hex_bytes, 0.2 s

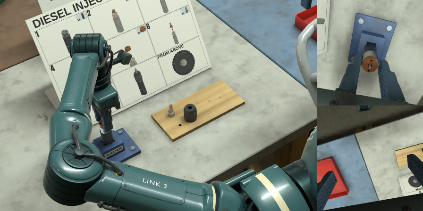R 295 612 886, 0 100 0, -88 0 -47, 110. L -186 865 805, -1 100 0, 53 0 -85, 28. Base. Camera 978, -5 71 70, 100 7 0

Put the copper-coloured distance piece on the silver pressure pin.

8008008008008008000008008007BC800800800A94800800800
